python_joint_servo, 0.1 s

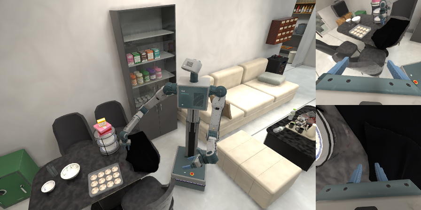R joints 0 47 69 47 -73 147, 428 -658 824, 3 -4 -100, -29 96 -4, 37. L joints 35 -4 78 54 -102 -90, 664 27 1100, 1 -83 -56, -94 19 -29, 110. Torso joints 915. Camera 1448 114 2162, -79 -28 -55, -28 96 -8
right.servo_j([0.005, 0.819, 1.197, 0.824, -1.282, 2.573])
right.gripper.move(0.037)
left.servo_j([0.616, -0.078, 1.365, 0.937, -1.778, -1.571])
left.gripper.move(0.110)
torso.move(0.915)

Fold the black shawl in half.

right.servo_j([0.166, 0.736, 0.991, 0.785, -1.318, 2.472])
right.gripper.move(0.034)
left.servo_j([0.618, -0.078, 1.360, 0.937, -1.776, -1.573])
